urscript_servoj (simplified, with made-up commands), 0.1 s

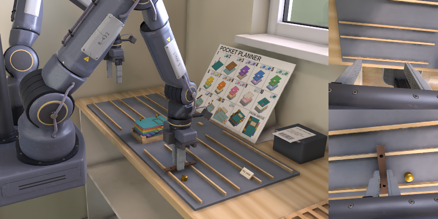R joints 0 36 -12 116 -28 29 15, 402 -251 30, -1 0 -100, 1 -100 0, 13. L joints -1 19 -8 109 -22 53 8, 413 275 159, -1 -1 -100, 1 -100 1, 85. Torso joints 480. Base. Camera -88 -1059 552, 45 82 -35, 88 -48 1
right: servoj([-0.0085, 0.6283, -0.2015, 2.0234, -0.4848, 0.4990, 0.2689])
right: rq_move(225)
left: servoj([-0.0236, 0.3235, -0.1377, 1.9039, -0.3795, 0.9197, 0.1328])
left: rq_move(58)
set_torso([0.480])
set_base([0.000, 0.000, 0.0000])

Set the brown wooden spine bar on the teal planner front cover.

right: servoj([-0.0148, 0.5939, -0.1943, 2.0270, -0.4772, 0.5321, 0.2630])
right: rq_move(237)
left: servoj([-0.0143, 0.3194, -0.1428, 1.8998, -0.3809, 0.9232, 0.1182])
set_base([0.000, 0.000, -0.0003])
